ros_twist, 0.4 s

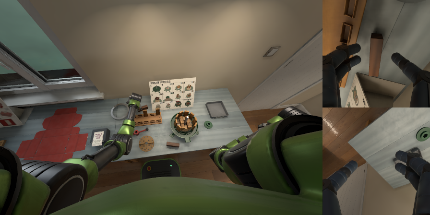R 245 -674 312, 15 -8 -98, 47 88 0, 65, tips 0 -42 145, 12 41 147, -12 40 147. L 652 151 83, 1 0 -100, 96 28 1, 53, tips 0 35 146, 12 -34 146, -12 -34 147. Base. Head -6 59. Camera 101 -9 950, 51 -5 -86, -10 -99 0

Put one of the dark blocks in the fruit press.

right_twist: {linear: {x: 0.000, y: 0.000, z: 0.000}, angular: {x: 0.00, y: 0.00, z: 0.00}}
right_gripper: {position: 0.065}
right_thumb: {thumb_x: 0.000, thumb_y: 0.000, thumb_z: 0.000}
right_index: {index_x: 0.000, index_y: 0.000, index_z: 0.000}
right_middle: {middle_x: 0.000, middle_y: 0.000, middle_z: 0.000}
left_twist: {linear: {x: 0.001, y: -0.001, z: -0.008}, angular: {x: 0.00, y: 0.00, z: 0.00}}
left_gripper: {position: 0.053}
left_thumb: {thumb_x: 0.000, thumb_y: 0.000, thumb_z: 0.000}
left_index: {index_x: 0.000, index_y: 0.000, index_z: 0.000}
left_middle: {middle_x: 0.000, middle_y: 0.000, middle_z: 0.000}
cmd_vel: {linear: {x: 0.000, y: 0.000}, angular: {z: 0.000}}
head: {pan: 0.00, tilt: 0.00}
